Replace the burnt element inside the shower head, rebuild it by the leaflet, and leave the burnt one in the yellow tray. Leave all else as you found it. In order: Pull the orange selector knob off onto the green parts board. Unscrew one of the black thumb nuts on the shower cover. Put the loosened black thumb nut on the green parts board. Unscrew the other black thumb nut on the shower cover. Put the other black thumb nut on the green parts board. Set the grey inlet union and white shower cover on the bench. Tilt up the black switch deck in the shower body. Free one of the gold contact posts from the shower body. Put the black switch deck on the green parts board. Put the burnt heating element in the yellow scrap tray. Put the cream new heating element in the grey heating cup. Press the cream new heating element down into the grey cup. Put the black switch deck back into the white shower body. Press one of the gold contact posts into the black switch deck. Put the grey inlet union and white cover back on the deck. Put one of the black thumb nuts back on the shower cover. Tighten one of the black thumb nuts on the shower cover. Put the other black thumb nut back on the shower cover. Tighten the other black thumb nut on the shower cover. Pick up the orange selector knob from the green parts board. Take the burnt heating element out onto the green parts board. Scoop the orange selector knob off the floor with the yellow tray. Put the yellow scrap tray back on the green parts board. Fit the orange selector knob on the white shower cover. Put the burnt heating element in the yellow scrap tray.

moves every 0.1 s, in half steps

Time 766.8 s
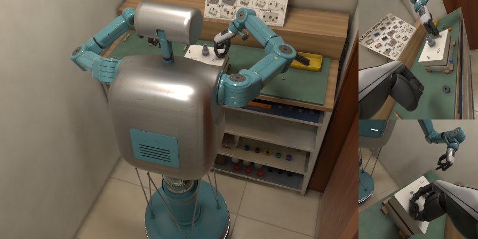C548 R526764585500600499401500516002t501535624i530559625m506544569e579725521 L450756602500600500413500451000t521456580i517452625m507457575e369733561

Rt510507500i494491498
Ri494492497
Rt511506499i493492497
Rt512507498i493492496
Rt512508497i493491496
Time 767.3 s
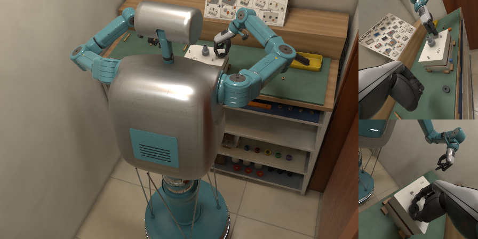C548 R526763585500600499401500515007t506530625i524562626m506544569e579724521 L450756602500600500413500451000t521456580i517452625m507457575e369733561

Rt512510497i493490496
Rt511511496i494490496
Rt510512496
hold
Rt503499500i498502500
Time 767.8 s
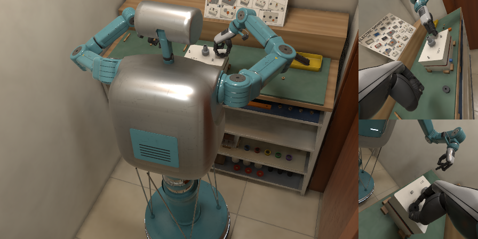C548 R526764586500600499401500516011t516528624i516565625m506544569e579725521 L451757602500600500413500451000t521456580i517452625m507457575e369733561

Rt502496500i498505500
R499500498t500496500i499504500
Rt494498500i505502500
Rt487502500i512498500
Rt484506500i516494500
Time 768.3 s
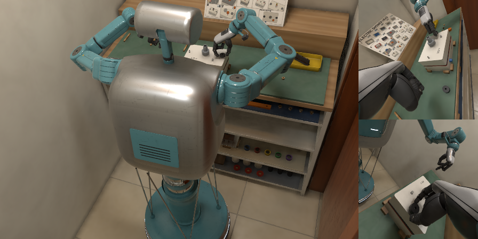C548 R526764585500600499401500516016t508525625i523568625m506544569e579725521 L451756602500600500413500451000t521456580i517452625m507457575e369733561

Rt487508500i512492500
Rt496509499i504491499
Rt505512499i497489498
Rt509513498i493488496
Rt510507499i494491497
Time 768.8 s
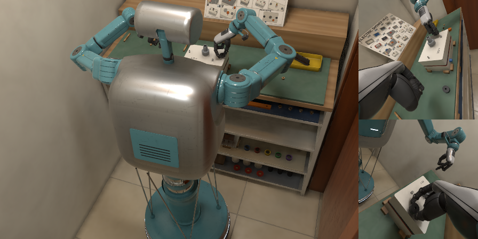C548 R526764585500600499401500516001t501535624i530559625m506544569e579725521 L451757602500600500413500451000t521456580i517452625m507457575e369733561

Rt510506499
Rt511506499i494492497
Rt511507498i493492496
Rt512508498i493492496
Rt512509497i493491496
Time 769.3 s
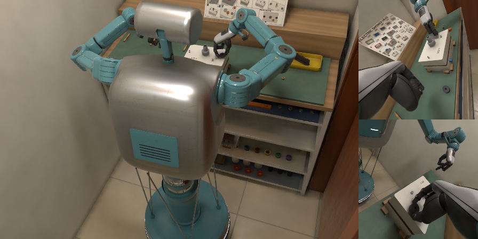C548 R526764585500600499401500515008t507530625i524563625m506544569e579725521 L451757602500600500413500451000t521456580i517452625m507457575e369733561

Rt512510497i493490497
Rt511511497
hold
Rt504500500i498501500
Rt502497499i498504499
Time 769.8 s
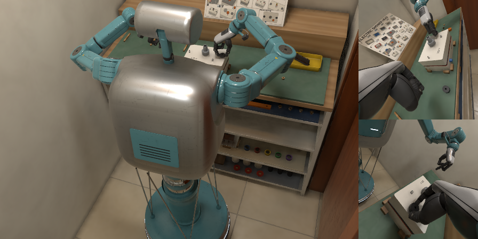C548 R526764586500600499401500516013t515527625i516566626m506544569e579725521 L451757602500600500413500451000t521456580i517452625m507457575e369733561

Rt502496499
Rt497497499i502503499
Rt490500500i510500500
Rt484505500i515496500
Rt485508500i515493500
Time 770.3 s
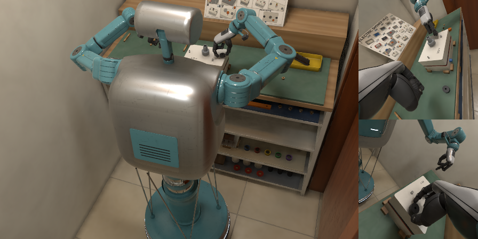C548 R526764585500600499401500516014t504526624i527567625m506544569e579725521 L451756602500600500413500451000t521456580i517452625m507457575e369733561

Rt492509500i507492500
Rt501511500i499490499
Rt508512499i494488497
Rt511508500i494490498
hold
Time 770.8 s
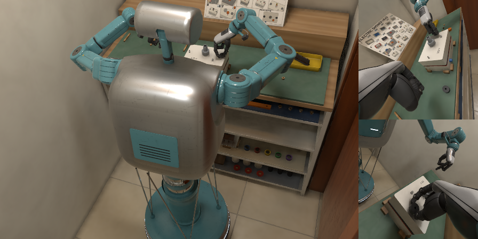C548 R526764585500600499401500516002t502535624i529559625m506544569e579725521 L450757602500600500413500451000t521456580i517452625m507457575e369733561

Rt510506499i494492497
Rt510506498i493492496
Rt512507498i493492496
Rt512508497i493491496
Rt512509497i493491496
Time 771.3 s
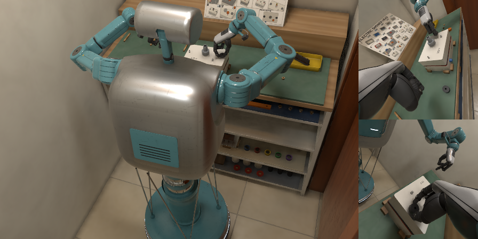C548 R526764585500600499401500515008t507530624i522563625m506544569e579725521 L450757602500600500413500451000t521456580i517452625m507457575e369733561

Rt512510496i494490496
Rt511511497
Rt506499500i497500500
Rt504497500i499502500
Rt502495500i499505500
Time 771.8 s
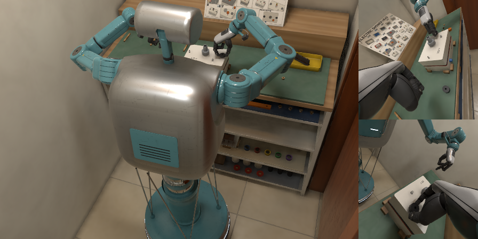C548 R526764585500600499401500516014t516526625i515566625m506544569e579725521 L451756602500600500413500451000t521456580i517452625m507457575e369733561

Rt500497500i501504500
Rt492499500i507502500
Rt485503500i513497500
Rt483507500i515493500
Rt489509500i511492500
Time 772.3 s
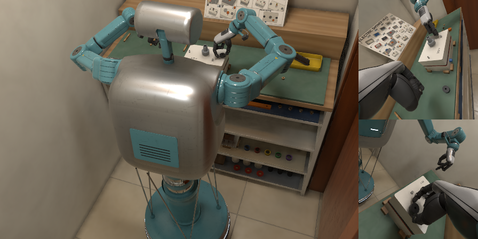C548 R526764585500600499401500516012t501527625i529565625m506544569e579725521 L451756602500600500413500451000t521456580i517452625m507457575e369733561

Rt498510499i502490499
Rt506512499i495488498
Rt510512498i493488496
Rt510507500i494491497
Rt510506499
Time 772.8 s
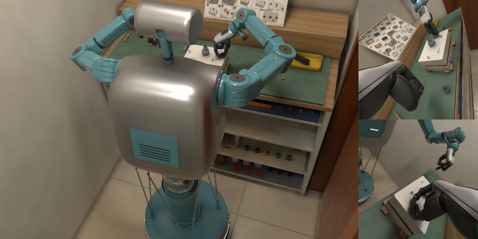C548 R526764585500600499401500516002t502535624i529559625m506544569e579725521 L450757602500600500413500451000t521456580i517452625m507457575e369733561

Rt511506499i494492497
Rt511506498i493492496
Rt512507498i492492496
Rt513508497i493491496
Rt513510497i494490496
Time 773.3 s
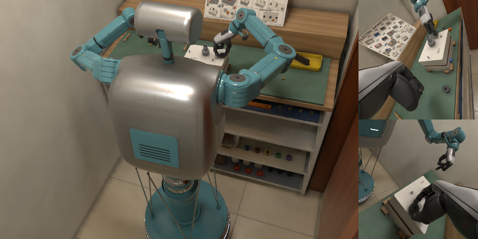C548 R526764585500600499401500516009t509530624i520564625m506544569e579725521 L450757602500600500413500451000t521456580i517452625m507457575e369733561

hold
Rt509512497i497488497
Rt504498500i498501500
Rt502495500i498504500
Rm500500501
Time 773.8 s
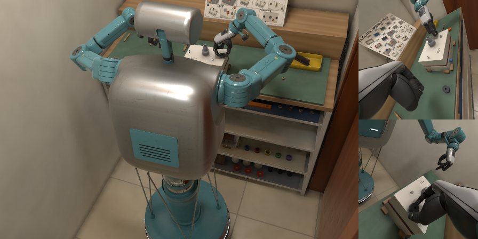C548 R526764585500600499401500516015t516525625i515567625m506544569e579725521 L451757602500600500413500451000t521456580i517452625m507457575e369733561

Rt495497500i504503500
R500502500t488501500i511499500
Rt484506500i516495500
Rt486508499i514493499
Rt494509499i506491499
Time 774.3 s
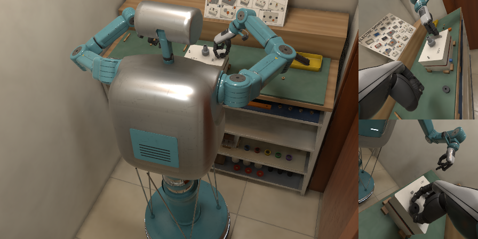C548 R526764585500600499401500516009t500529624i531563625m506544570e579725521 L451756602500600500413500451000t521456580i517452625m507457575e369733561

Rt503511499i497489498
Rt509512499i493488497
Rt511508500
Ri494492497
Rt510506499i494492497
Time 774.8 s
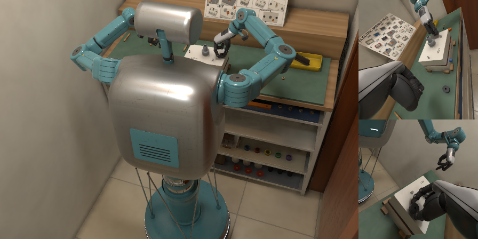C548 R526764585500600499401500516003t502534625i528560625m506544570e579725521 L450757602500600500413500451000t521456580i517452625m507457575e369733561

Rt511507498i494492497
Rt512507497i493492496
Rt512508497i493491496
Rt512509497i493490496
Rt512511497i495489497
